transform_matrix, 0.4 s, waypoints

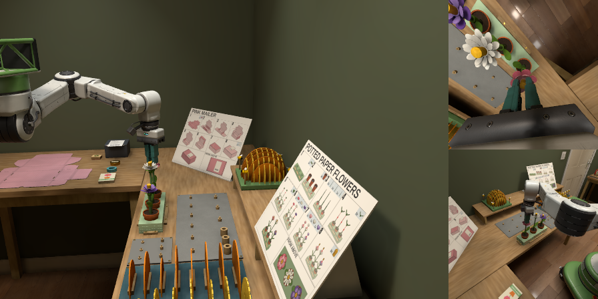R 696 -270 969, 0 -1 -100, 14 99 -1, 13. Base. Camera -579 -1016 1445, 90 32 -29, 33 -94 -1
matrix: -0.990 0.141 0.002 0.696 0.140 0.990 -0.006 -0.270 -0.003 -0.006 -1.000 0.969; gripper: 0.013
base: 0.000 0.000 0.000

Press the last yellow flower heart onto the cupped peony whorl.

matrix: -0.990 0.140 -0.003 0.696 0.140 0.990 -0.003 -0.269 0.002 -0.003 -1.000 0.975; gripper: 0.007
